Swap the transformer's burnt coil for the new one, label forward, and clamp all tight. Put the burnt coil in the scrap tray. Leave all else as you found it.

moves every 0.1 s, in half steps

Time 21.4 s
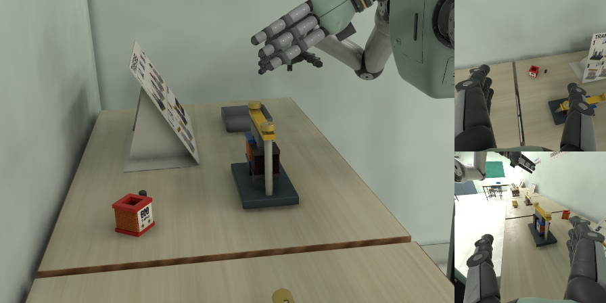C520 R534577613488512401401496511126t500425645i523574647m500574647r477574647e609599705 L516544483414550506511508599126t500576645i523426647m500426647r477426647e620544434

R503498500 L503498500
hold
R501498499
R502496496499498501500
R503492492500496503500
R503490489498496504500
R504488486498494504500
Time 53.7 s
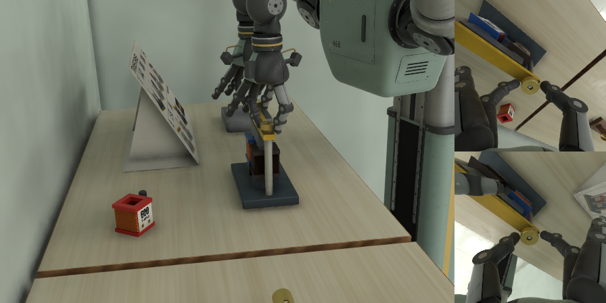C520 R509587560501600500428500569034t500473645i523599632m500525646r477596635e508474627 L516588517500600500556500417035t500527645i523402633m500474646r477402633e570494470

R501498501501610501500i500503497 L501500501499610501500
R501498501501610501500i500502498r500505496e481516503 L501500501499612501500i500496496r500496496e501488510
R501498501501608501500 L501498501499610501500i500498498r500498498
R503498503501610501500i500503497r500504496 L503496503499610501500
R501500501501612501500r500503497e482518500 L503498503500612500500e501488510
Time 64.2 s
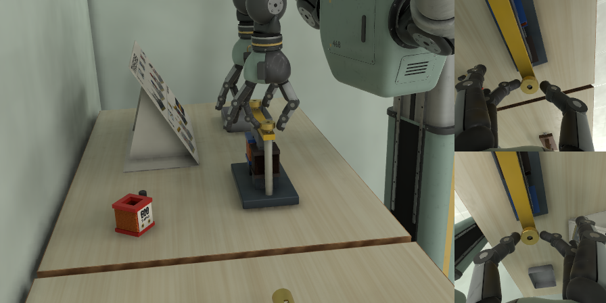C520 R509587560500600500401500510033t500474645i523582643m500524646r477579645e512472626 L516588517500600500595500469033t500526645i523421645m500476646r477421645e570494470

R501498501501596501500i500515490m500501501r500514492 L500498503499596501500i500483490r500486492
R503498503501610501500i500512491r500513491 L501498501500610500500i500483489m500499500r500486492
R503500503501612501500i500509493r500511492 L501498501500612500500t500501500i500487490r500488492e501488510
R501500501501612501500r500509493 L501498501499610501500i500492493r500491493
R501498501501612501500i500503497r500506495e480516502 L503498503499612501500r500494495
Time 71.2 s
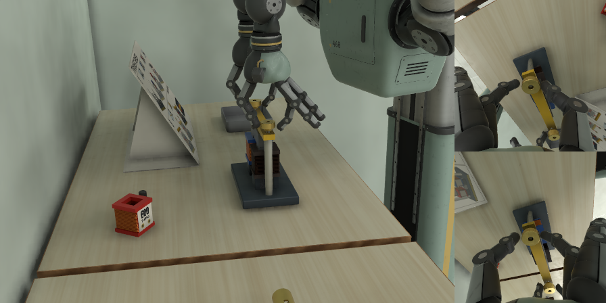C520 R509586560500600500598500480035t500473645i523599632m500525646r477602629e495486629 L516588517500600500409500541035t500527645i523399630m500474646r477398630e572486476

R501498501500610500500 L501498501499608501500e496500501
R503500503501612501500 L503498503500612500500
R501500501501608501500t500503500i500504497m500497500 L501498501500610500500t500498500m500503500
R501498501501608501500t500504500m500495500e487516498 L501498501499610501500t500496500i500498498m500504500
R503498503500590500500t500504500 L503498503499590501500m500504500
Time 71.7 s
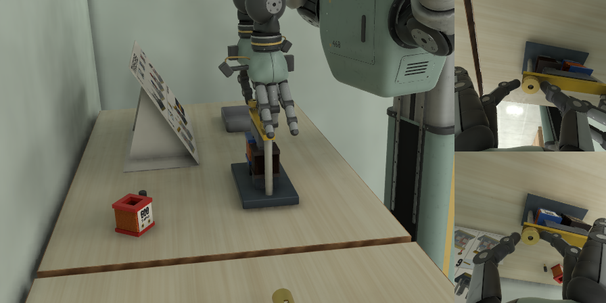C520 R509586560500600500533500406031t500475645i523601630m500523646r477602629e492491629 L516588517500600500488500599032t500525645i523399631m500476646r477398630e573484477

R503500503500544500500t500504500m500495500 L503498503500544500500t500496500m500504500
Rt500504500m500501500 Lt500496500i500498498m500504500
Rt500502500 L501500501500498500500t500496500m500499500
R501498501500476500500t500504499i500498501m500491497r500499501 L501500501500476500500t500496499i500499499m500508498
R501498501500434500500t500510496i500495504m500480493r500494505e510488499 L501498501500434500500t500490497i500501501m500517494r500504503
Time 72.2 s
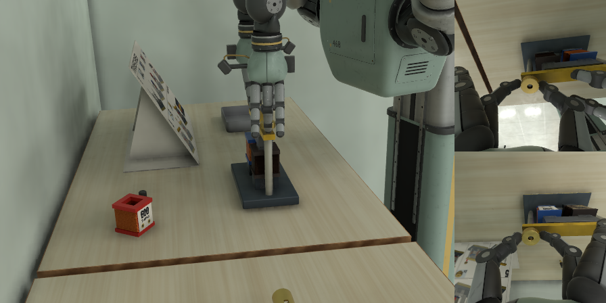C520 R509586560500600500521500402027t500478645i523602630m500522647r477602629e491492629 L516588517500600500501500600027t500522645i523400632m500478647r477398630e573484477

R501498501499402499500t500515494i500494505m500474489 L501498501500402500500t500490496i500505504m500519493r500506505
R503498503499390499500i500494505m500476490r500494505e513482502 L501498501500390500500t500492497i500507506m500514495r500506505
R501498504497390500500i500494505r500494505 L500498503500390500500t500490496i500507506m500515494r500506505
R503498503497390500500t500514495i500493505m500476490r500493505 L500498503500388500500t500488496i500506504m500517494r500506505e493510493
R503498503500392500500i500493504r500493505e516482497 L501498501500390500500t500486495i500504503m500519493r500507505
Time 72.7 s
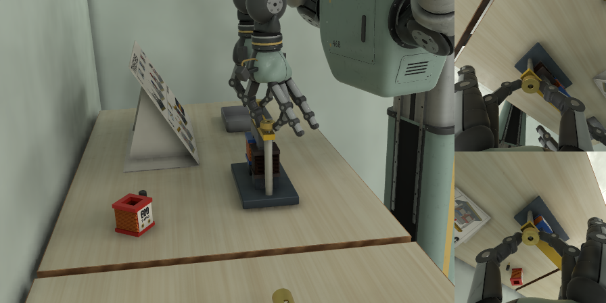C520 R509586560500600500588500453023t500479644i523594636m500520646r477595636e494487630 L516588517500600500424500565024t500522645i523407638m500480646r477405636e572488474

R503498503500390500500i500493504r500493504 L500498500500390500500t500485494i500504503m500521491r500506504
R503498503499388499500i500493504r500493504e517482498 L500498500500388500500i500505503
R501498504499390499500i500493504r500493504 L503498500501390499500i500501501r500504502
R501498504500390500500i500493504r500493504 L503498500501390499500r500504502e495510494
R501498504500392500500i500493503 L503496500499390499500i500501500r500504502
